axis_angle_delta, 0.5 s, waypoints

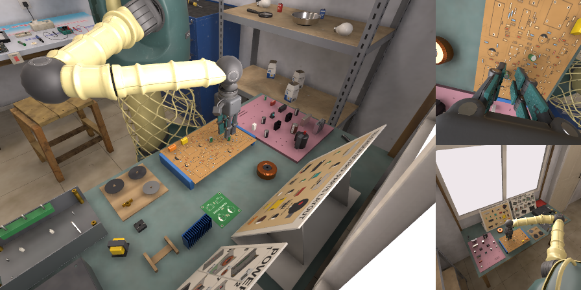R 515 -513 85, 1 0 -100, -84 54 -1, 21. Base. Camera 644 -1177 629, -18 71 -68, 97 24 0

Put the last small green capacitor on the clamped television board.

position: 5.5 19.2 0.4; rotation: 0.59 0.80 -0.03 0.4; gripper: 2.5
base: 0.0 0.0 0.0
